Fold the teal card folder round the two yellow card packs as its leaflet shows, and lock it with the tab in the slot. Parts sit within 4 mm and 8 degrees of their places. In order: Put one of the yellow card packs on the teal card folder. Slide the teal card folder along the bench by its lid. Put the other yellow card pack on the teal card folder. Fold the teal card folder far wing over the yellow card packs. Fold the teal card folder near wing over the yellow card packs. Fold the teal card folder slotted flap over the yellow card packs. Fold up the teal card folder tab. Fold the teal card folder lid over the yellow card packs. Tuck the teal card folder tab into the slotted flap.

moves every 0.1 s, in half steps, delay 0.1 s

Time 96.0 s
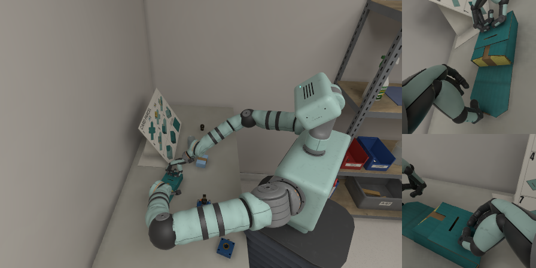C539 R470732451480583447407500535000t516530588i516549589m506537561e563661483 L455730414502600502556501417016t514480591i514441592m505463562e480650330

L493488469510472486500
L492502467513474488500
L493516469513474488500
L496524478515472489500
L498528486515472489500
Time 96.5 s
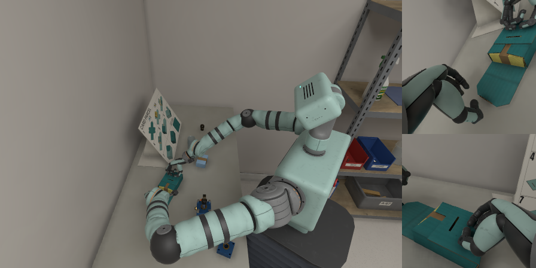C539 R470732451480583447407500536000t516530588i516549589m506537561e563661483 L454729407512598514574501433015t514480591i514441592m505463562e483651323

L501530496514472492500
L502528501514472492500
L504526505517474493500
L504522505517476495500
L503512503510484497500
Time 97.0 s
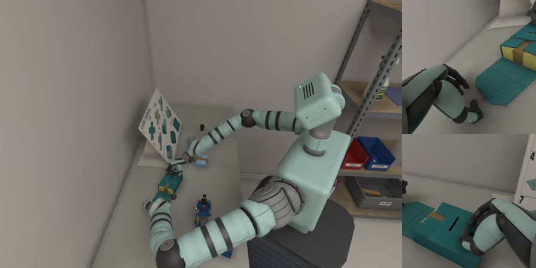C539 R470732451480583447407500535000t516530588i516549589m506537561e563661483 L453737406515594532589501455015t514480591i514441592m505463562e486662319

hold
hold
hold
L499494504494512508500
L498490507488524516500
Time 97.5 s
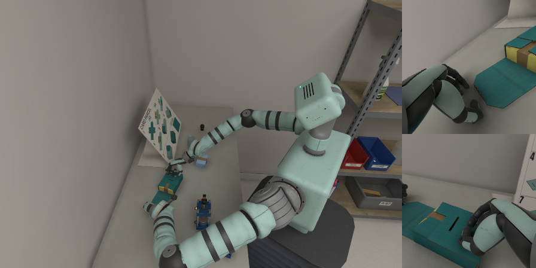C539 R470732451480583447407500536000t516530588i516549589m506537561e563661483 L454739407513592536592502460015t514480591i514441592m505463562e487665319

L496490507486528521500e488480516
L495490506486528521500
L495490506487528519500
L497490505487530519500
L500492506487530521500
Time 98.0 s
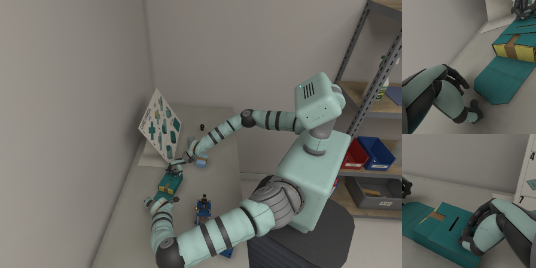C539 R470732451480583447407500536000t516530588i516549589m506537561e563661483 L452737408504597523578511439015t514480591i514441592m505463562e485661321

L500494508490528522500
L504498507494530521500
L506502506498530521500
L507504508498530521500
L507504508500528521500
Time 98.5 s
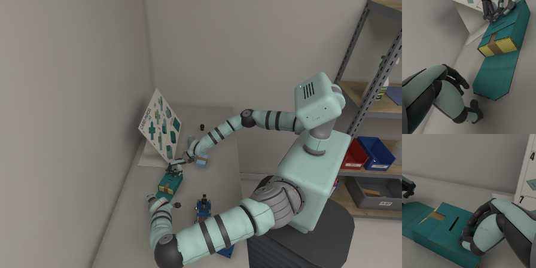C539 R470732451480583447407500535000t516530588i516549589m506537561e563661483 L452737409489598517555520419015t514480591i514441592m505463562e484660322

L506506505504518513500
L502508501506506506500
L501508502505500503500
L503506503
L504504507
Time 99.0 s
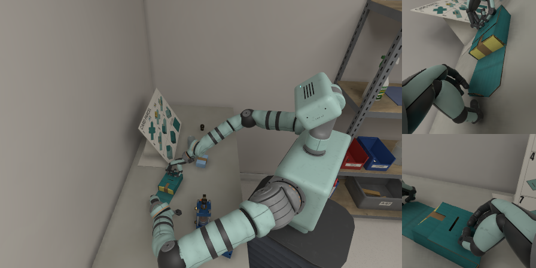C539 R470732451480583447407500536000t516530588i516549589m506537561e563661483 L452739411481596521540528413015t514480591i514441592m505463562e486665320

L505502511
L505502511t501500500
L503502511
L503500510t502500500
L504500507
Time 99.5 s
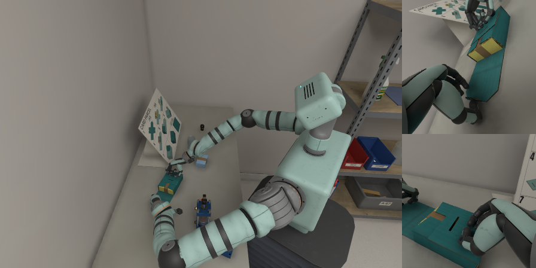C539 R470732451480583447407500536000t516531588i516549589m506537561e563661483 L453739413480596521540527413015t513480590i514441592m505463562e486666322

L504496507
L504490507t503500500
L502484508t504499500
L504482507
L505478509t504498499
